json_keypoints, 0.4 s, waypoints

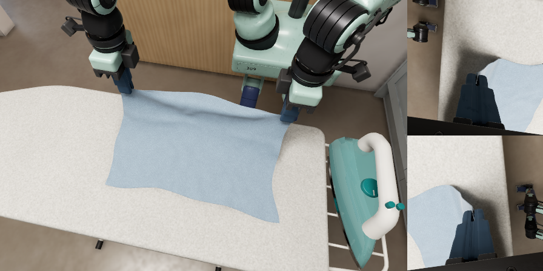R 376 -408 1002, 4 0 -100, -100 1 -4, 2. L 380 -38 1002, 3 0 -100, 100 -1 3, 2. Camera 724 -158 1467, -48 -9 -87, -20 98 1
{"right": {"points": [371.5, -408.3, 1121.5, 386.8, -408.3, 1002.0, 364.6, -408.1, 1001.2]}, "left": {"points": [377.1, -37.8, 1122.2, 391.5, -38.1, 1002.6, 369.3, -37.8, 1002.0]}}

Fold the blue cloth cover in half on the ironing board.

{"right": {"points": [442.0, -409.6, 1093.4, 474.5, -409.8, 977.4, 454.7, -409.5, 973.6]}, "left": {"points": [449.8, -37.3, 1094.9, 478.6, -37.5, 978.0, 458.6, -37.3, 974.8]}}
